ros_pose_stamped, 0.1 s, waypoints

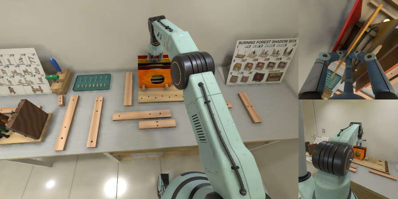R 712 210 183, 22 2 -98, -97 -9 -22, 2, tips 0 -11 144, 6 5 142, -6 5 143. Base. Camera 40 213 742, 54 3 -84, 5 -100 0
pose: {position: {x: 0.7124, y: 0.2103, z: 0.1832}, orientation: {x: -0.734, y: 0.670, z: -0.074, w: 0.082}}
gripper: {position: 0.0017}
thumb: {thumb_x: 0.0000, thumb_y: -0.0113, thumb_z: 0.1444}
index: {index_x: 0.0058, index_y: 0.0050, index_z: 0.1424}
middle: {middle_x: -0.0057, middle_y: 0.0050, middle_z: 0.1427}
base: {forward: 0.0000, left: 0.0000, turn_left: 0.000}

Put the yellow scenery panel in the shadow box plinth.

pose: {position: {x: 0.7122, y: 0.2113, z: 0.1977}, orientation: {x: -0.734, y: 0.670, z: -0.075, w: 0.083}}
gripper: {position: 0.0000}
thumb: {thumb_x: 0.0000, thumb_y: 0.0014, thumb_z: 0.1373}
index: {index_x: -0.0060, index_y: -0.0035, index_z: 0.1340}
middle: {middle_x: 0.0063, middle_y: -0.0037, middle_z: 0.1342}
base: {forward: -0.0001, left: 0.0002, turn_left: 0.000}
